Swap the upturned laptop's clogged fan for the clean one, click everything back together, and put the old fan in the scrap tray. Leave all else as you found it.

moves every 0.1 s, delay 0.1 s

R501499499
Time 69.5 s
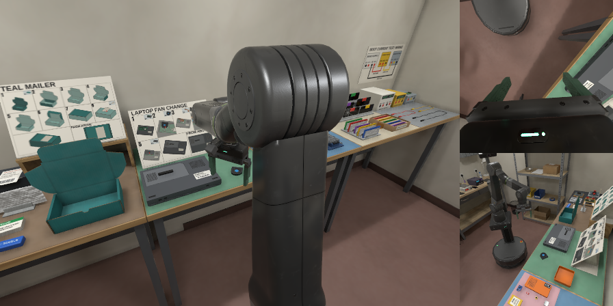C531 R498612395500600500412500547110e512517311

B503502500
B511506500
B522512500
B532518500
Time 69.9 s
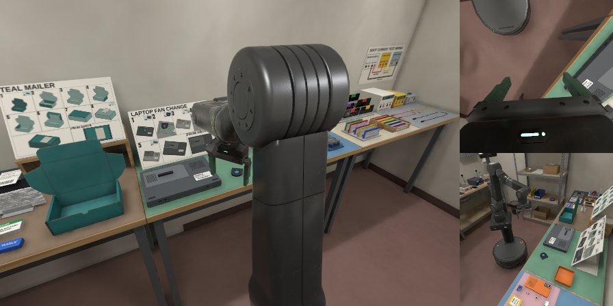C531 R498611396500600500412500547110e513517311

B540524499
B547528499
B552530499
B555531500
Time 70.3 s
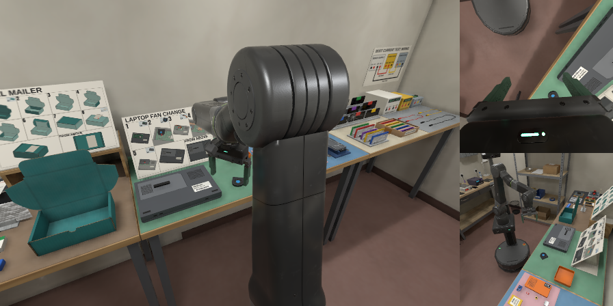C531 R498611396500600500412500547110e513517308

B556532500
B554531499
B550528499
B544525500
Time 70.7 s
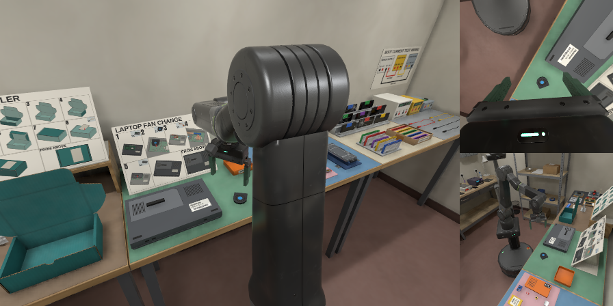C531 R498612395500600500412500547110e513517307

B536521500
B527516499
B517509500
hold
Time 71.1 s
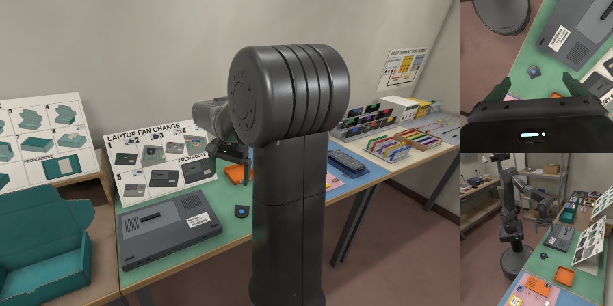C531 R498612395500600499412500547110e513517309

hold
R500499498
hold
hold
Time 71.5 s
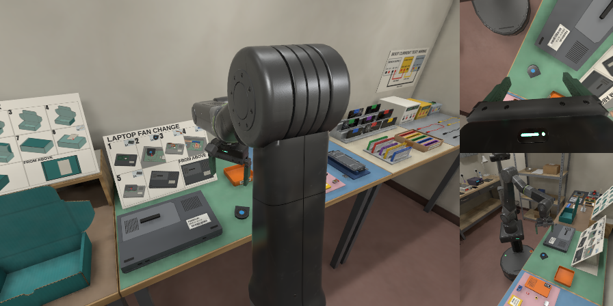C531 R498611395500600500412500547110e513517311

hold
hold
R488505499500487500460
R475512498500473500460
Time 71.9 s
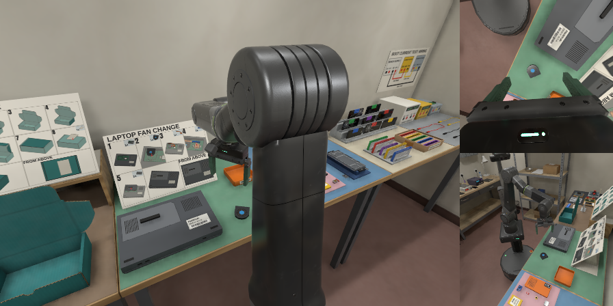C531 R497612396500600500411500545110e512517311

R466515497500466500460
R463515497500463500500
R462516497500462501500
R461517498500462501460
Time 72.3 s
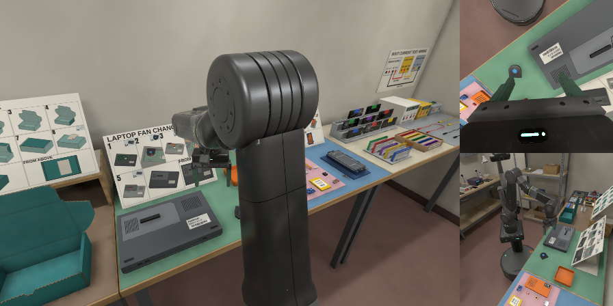C531 R482619395501600499400501494083e507519314

R462517498500461501464
R463516498501461501500
R464516497500462501500
R463517496500462500500
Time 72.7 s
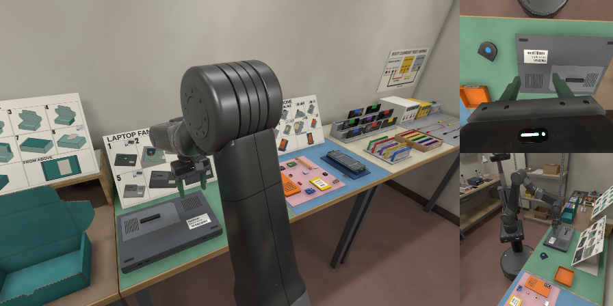C531 R465626394500600500420500440056e499523319

R462517497500462500500
R462516497500461501500
R463516497500461501500
R463517497500462501500
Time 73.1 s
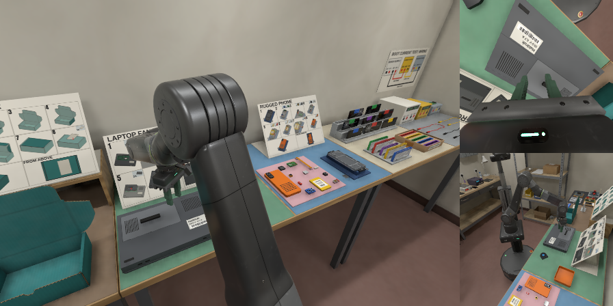C531 R449634393500600499467499406036e489527323

R463517498500462501500
R464516498501462500500
R467514498501465500500
R472512498500470501500
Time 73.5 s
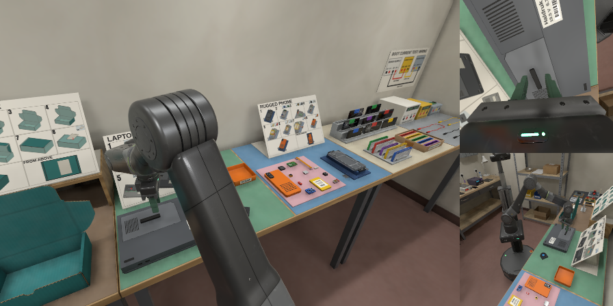C531 R433641392501600500524500403036e478534326

R484508499500483501500
hold
hold
R501498500500500500500
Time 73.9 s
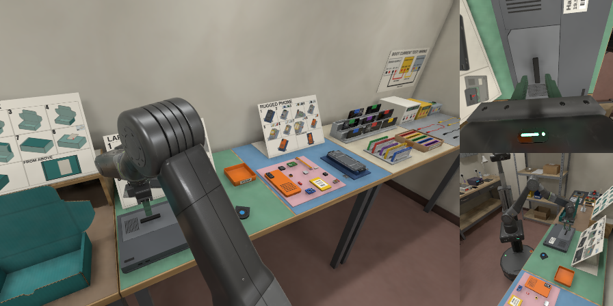C531 R427644392500600500544500410036e473538328

hold
hold
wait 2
R502499499
hold
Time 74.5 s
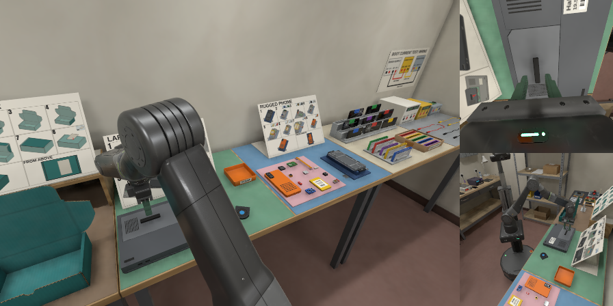C531 R426644392501600500544500410036e473538328

R502499499
hold
hold
R501506499
R501513499
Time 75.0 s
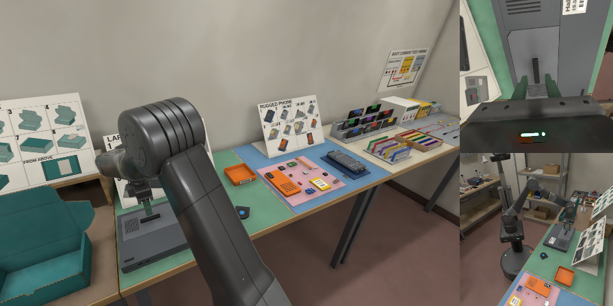C531 R427644392500600500544500410036e473537328

R501517499
R501516499
R501515499
R501513500
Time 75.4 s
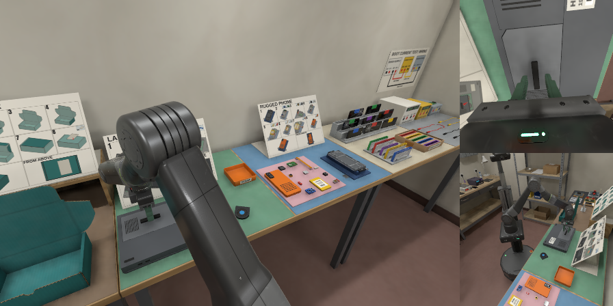C531 R427652392501600500544500410036e471540329

R501508499
hold
hold
R501499500500500501464
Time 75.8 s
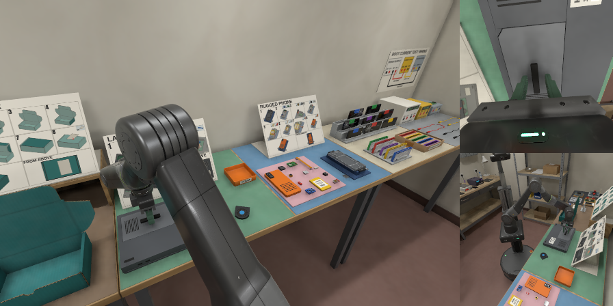C531 R427655392501600500544500410036e470541330

hold
R501499500500500500500
hold
hold
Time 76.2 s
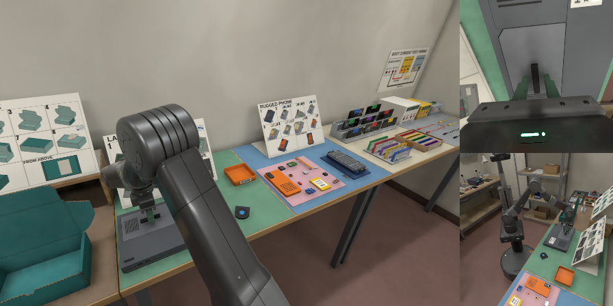C531 R427654392500600500544500410021e470541330

R501500498
R501499499
R501494499
R500487499
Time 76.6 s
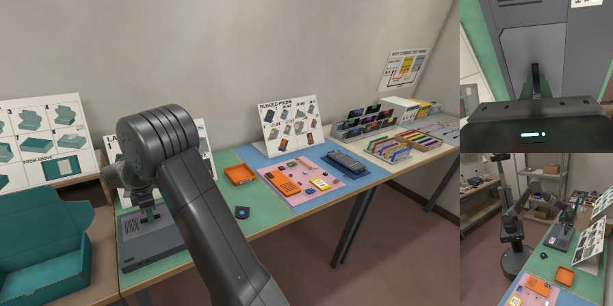C531 R427654392500600500544500410013e470541330

R500482499
R500482499
R500489500
R500496500
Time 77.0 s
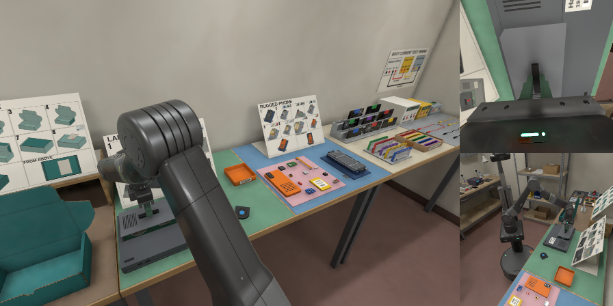C531 R427648392500600500544500410013e472539329

hold
hold
R513500496
R526501492
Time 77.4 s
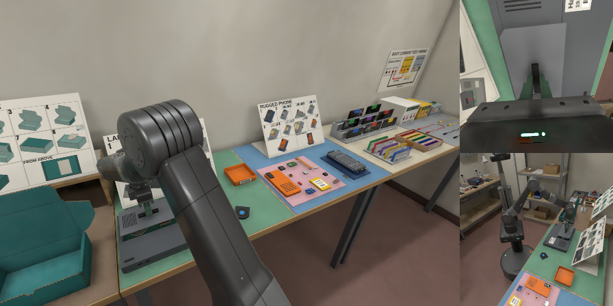C531 R427647392500600500544500410013e472539328

R539501488
R546503485
R550504485500500499500
R550505486
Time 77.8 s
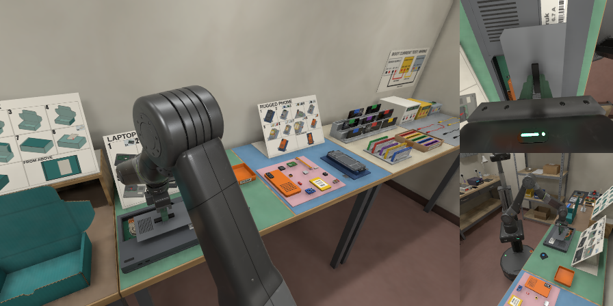C531 R444649386500600500544500410013e480532325

R549505487
R547504487501500499500
R539503488
R530502491500500499500
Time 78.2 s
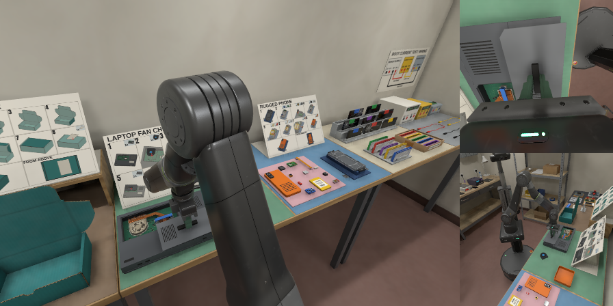C531 R465651381501600501544500410013e490527322

R518504495
R507507498500500500523
R502506499
hold
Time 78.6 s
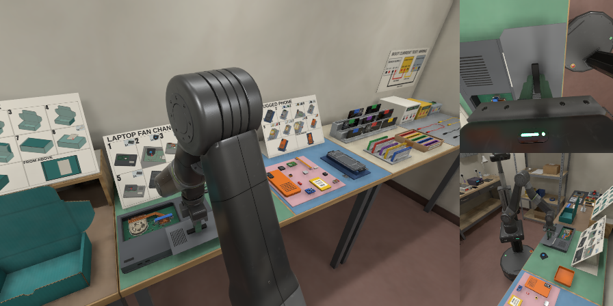C531 R471653379501600501544500410013e493525322

hold
hold
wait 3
R498489501
R494480503
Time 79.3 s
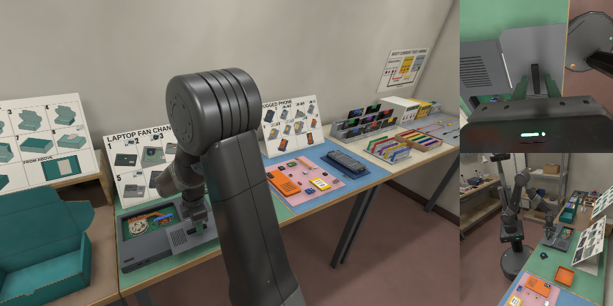C531 R471654379501600501544500410036e493525322

R484480508
R474487513500500500492
R464493517
R459497519
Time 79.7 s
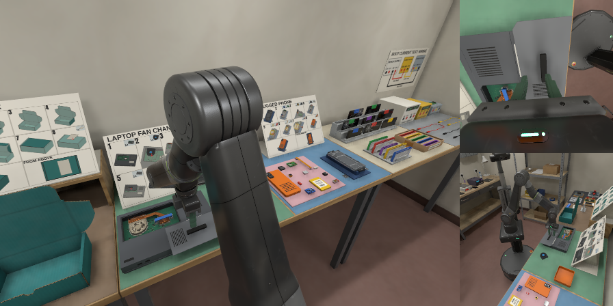C531 R464647383501600501544500410036e492525321

R457499520499500501500
R459501519
R466504516
R475507512
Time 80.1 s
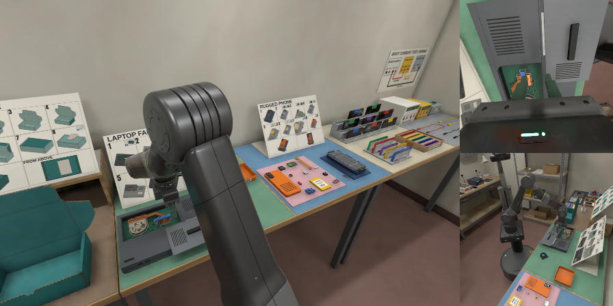C531 R446646391501600500544499410036e482532327

R484512507
R491516503
R497511501
hold
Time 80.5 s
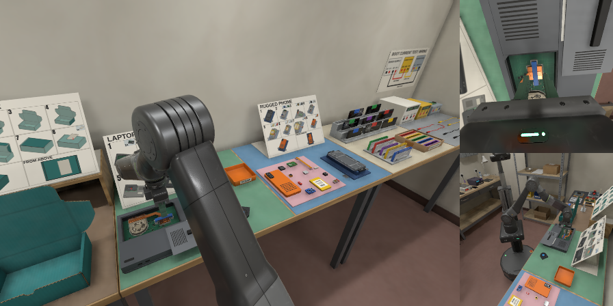C531 R438652395501600500544499410028e476538331

hold
hold
R500504500
R500509500
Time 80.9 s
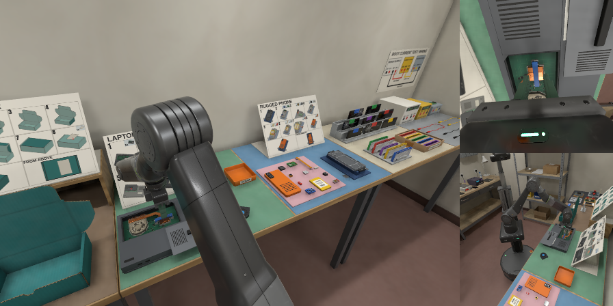C531 R438652396500600500544500410028e476538332

R500512500
R500511500
R500506499
hold
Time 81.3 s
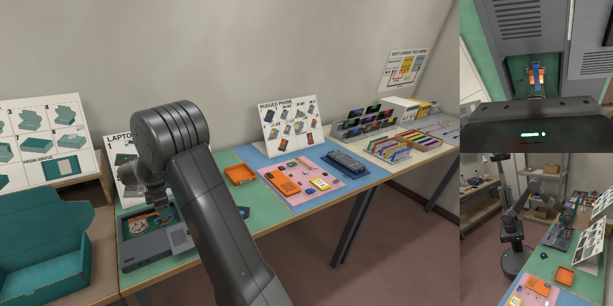C531 R437657396500600500544500410028e474541333

hold
R501499500500500500472
hold
hold
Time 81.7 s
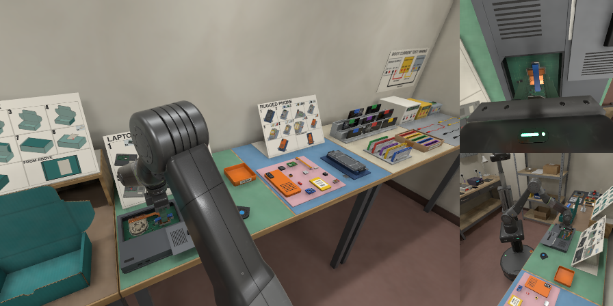C531 R437657396501600500544500410028e474541334

hold
hold
hold
R500498500
R500492500
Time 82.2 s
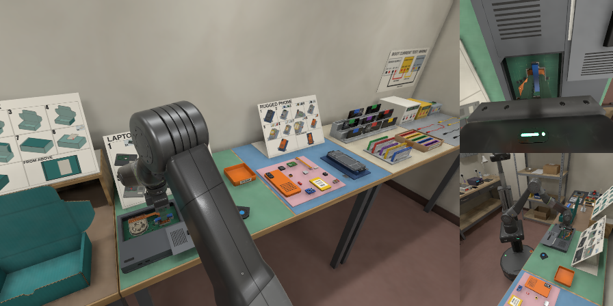C531 R437658396501600499544499410011e474541334

R501484500
R501478499
R500478499
R500486499
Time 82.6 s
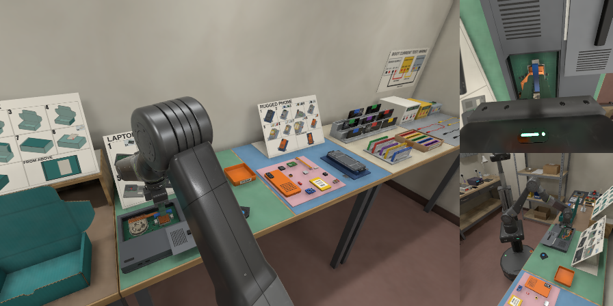C531 R437651396500600500544500410011e476538332

R501494500
hold
hold
R514499500
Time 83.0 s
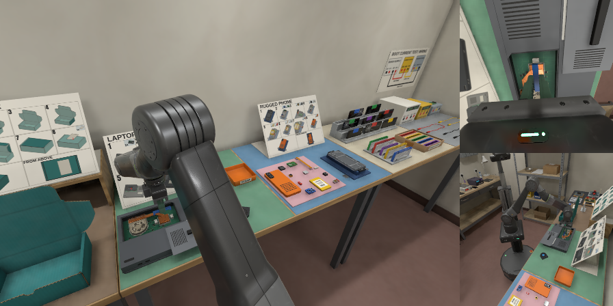C531 R437648396501600500544500410011e477537331

R529498502
R542496504
R548495505
R545498505
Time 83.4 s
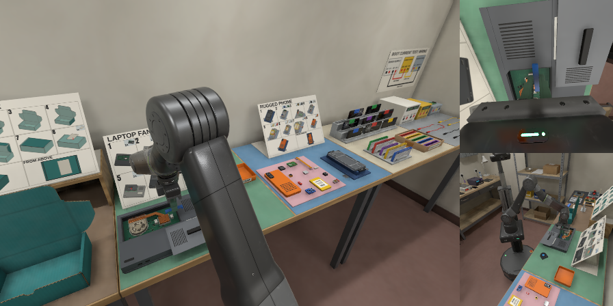C531 R451647397500600500544500410011e482534331

R536502505
R521510503
R509515501
R502515499
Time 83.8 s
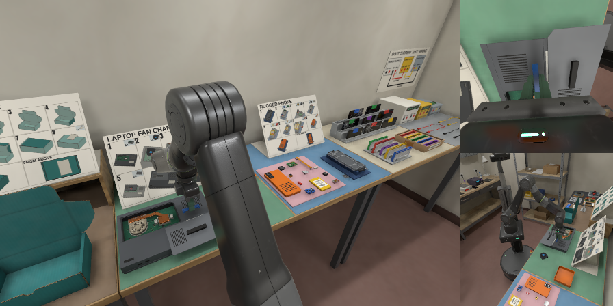C531 R463650399500600500544499410011e489532332

R501512499500500500517
R500506499
hold
hold
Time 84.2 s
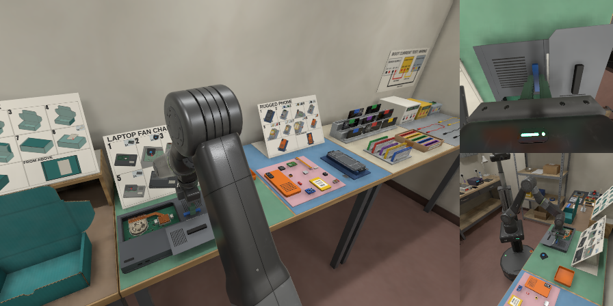C531 R463654399500600500544499410011e488534335

hold
hold
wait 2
R498488500
R493478500
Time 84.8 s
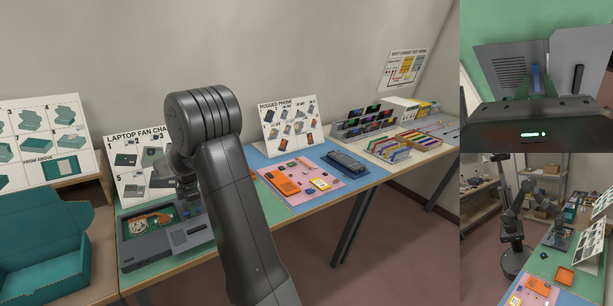C531 R463654399500600499544499410028e488534335

R481479499
R468487499501500500494
R456493500
R450496500
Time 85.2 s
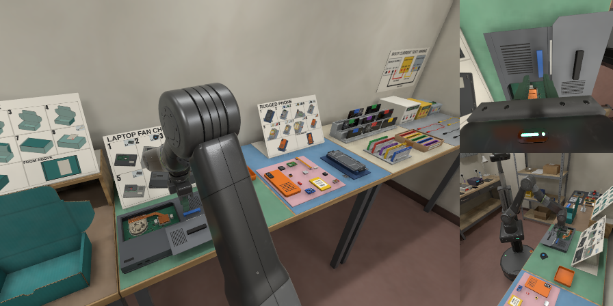C531 R455647399501600500544500410028e486533332

R448498499
R450499499
R459504499
R470510499
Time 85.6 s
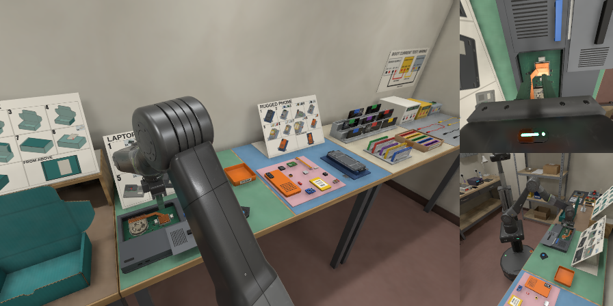C531 R433646399501600500544500410022e475539332

R482516499500500501500
R491519498
R497513498
R500504499
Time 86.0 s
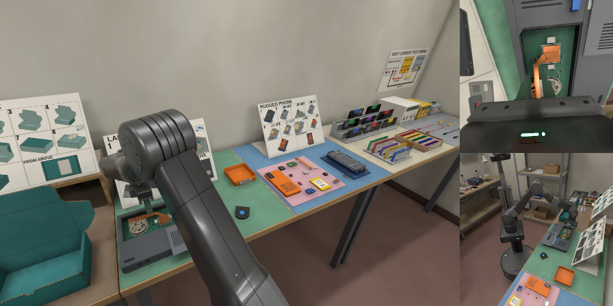C531 R424653399501600500544500410022e468545334

hold
hold
R501505500
R501510499
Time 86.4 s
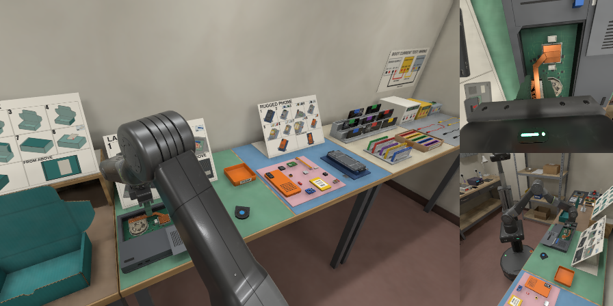C531 R423654399500600500544500410022e468546334

R502513499
R502511500
R502506500
hold
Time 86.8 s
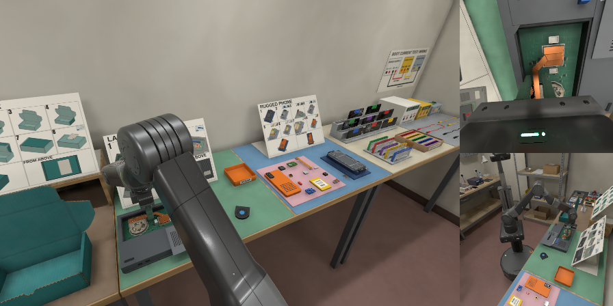C531 R424659399500600500544500410022e467548336

hold
R501499500500500500478
hold
hold
hold
